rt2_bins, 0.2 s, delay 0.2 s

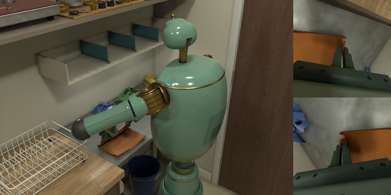R 401 -7 932, 43 0 -90, -90 0 -43, 5. L 405 194 933, 44 0 -90, 90 0 44, 6. Base. Camera -610 1098 1919, 54 -69 -48, -79 -61 -1

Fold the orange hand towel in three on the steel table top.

0 142 128 126 128 138 128 255 142 128 127 128 138 128 243 128 128 128
